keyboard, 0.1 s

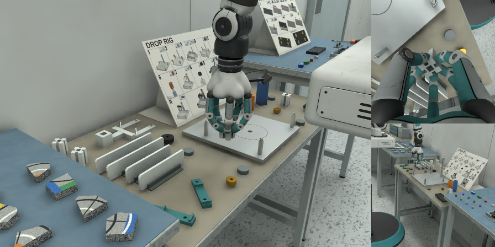R 104 358 751, 0 100 1, -63 1 -77, 19, tips 0 -21 145, 18 -6 146, 8 14 144, -8 13 145, -20 -6 146. Base. Camera 471, 0 42 91, 100 0 0

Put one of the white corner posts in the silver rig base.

> d20 r2 w4 x15
